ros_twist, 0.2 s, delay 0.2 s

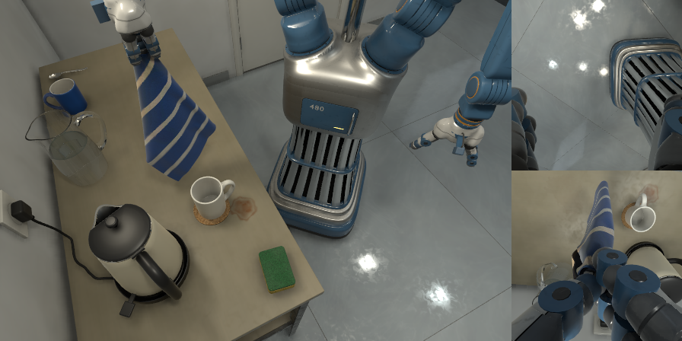R 530 -340 1217, 0 0 -100, 68 73 0, 0, tips 0 -2 115, 21 5 118, -20 7 119. L 290 330 871, 0 0 -100, 0 -100 0, 115, tips 0 72 116, 15 -71 117, -15 -71 117. Camera 951 52 1584, -51 -22 -83, -33 94 -4

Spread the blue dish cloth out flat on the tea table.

right_twist: {linear: {x: -0.018, y: 0.016, z: 0.001}, angular: {x: 0.00, y: 0.00, z: -1.37}}
right_gripper: {position: 0.000}
right_thumb: {thumb_x: 0.000, thumb_y: 0.000, thumb_z: 0.000}
right_index: {index_x: 0.000, index_y: 0.000, index_z: 0.000}
right_middle: {middle_x: 0.000, middle_y: 0.000, middle_z: 0.000}
left_twist: {linear: {x: 0.000, y: 0.000, z: 0.000}, angular: {x: 0.00, y: 0.00, z: 0.00}}
left_gripper: {position: 0.115}
left_thumb: {thumb_x: 0.000, thumb_y: 0.000, thumb_z: 0.000}
left_index: {index_x: 0.000, index_y: 0.000, index_z: 0.000}
left_middle: {middle_x: 0.000, middle_y: 0.000, middle_z: 0.000}
